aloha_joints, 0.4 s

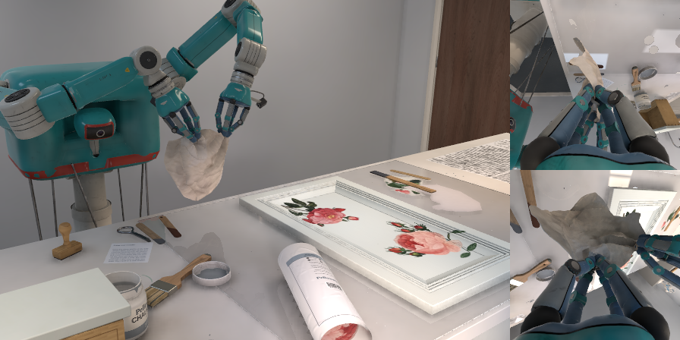R joints 91 13 -51 82 76 -83 37, 452 135 245, 21 46 -86, 63 61 48, 1, tips 0 -5 124, 6 0 127, 0 9 126, -8 0 128. L joints 139 68 -140 105 -26 51 68, 447 237 240, 6 -41 -91, 69 68 -26, 1, tips 0 6 126, 8 0 128, 0 -9 126, -6 0 126. Torso joints 480. Camera 1606 -475 566, -78 54 -30, 57 82 1
[2.429, 1.195, -2.442, 1.831, -0.458, 0.898, 1.179, 0.01, 0.000, 0.006, 0.126, 0.008, 0.000, 0.128, 0.000, -0.009, 0.126, -0.006, 0.000, 0.126, 1.591, 0.229, -0.883, 1.427, 1.320, -1.454, 0.642, 0.00, 0.000, -0.005, 0.124, 0.006, 0.000, 0.127, 0.000, 0.009, 0.126, -0.008, 0.000, 0.128, 0.480]

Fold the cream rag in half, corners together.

[2.428, 1.195, -2.442, 1.831, -0.458, 0.897, 1.178, 0.00, 0.000, -0.005, 0.120, -0.010, 0.000, 0.120, 0.000, 0.006, 0.118, 0.007, 0.000, 0.118, 1.591, 0.229, -0.883, 1.426, 1.320, -1.454, 0.642, 0.00, 0.000, 0.004, 0.119, -0.011, 0.000, 0.118, 0.000, -0.007, 0.116, 0.010, 0.000, 0.118, 0.480]
